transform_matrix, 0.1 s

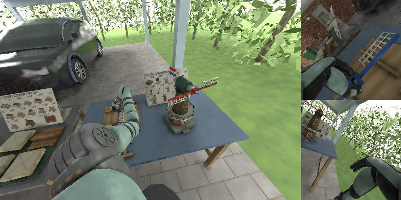R 331 -437 242, 21 35 -91, 87 35 34, 75, tips 13 -4 105, 18 83 105, 4 83 105. L 265 705 92, 1 3 -100, 84 -54 0, 27, tips 13 -17 104, 18 -56 105, 4 -56 106. Base. Head 48 36. Camera 111 66 667, 47 60 -65, 74 -67 -9
right matrix: -0.441 0.872 0.210 0.331 0.867 0.353 0.352 -0.437 0.233 0.338 -0.912 0.242; gripper: 0.075; thumb: 0.013 -0.004 0.105; index: 0.018 0.083 0.105; middle: 0.004 0.083 0.105
left matrix: 0.544 0.839 0.013 0.265 0.838 -0.545 0.026 0.705 0.029 -0.003 -1.000 0.092; gripper: 0.027; thumb: 0.013 -0.017 0.104; index: 0.018 -0.056 0.105; middle: 0.004 -0.056 0.106
base: 0.000 0.000 0.000
head: 0.838 0.629

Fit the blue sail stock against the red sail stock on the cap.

right matrix: -0.441 0.872 0.211 0.331 0.866 0.353 0.353 -0.438 0.233 0.339 -0.912 0.241; index: 0.018 0.082 0.105
left matrix: 0.606 0.795 0.022 0.272 0.793 -0.606 0.066 0.683 0.066 -0.022 -0.998 0.132; gripper: 0.012; thumb: 0.014 -0.033 0.101; index: 0.018 -0.047 0.102; middle: 0.004 -0.049 0.104
head: 0.836 0.629
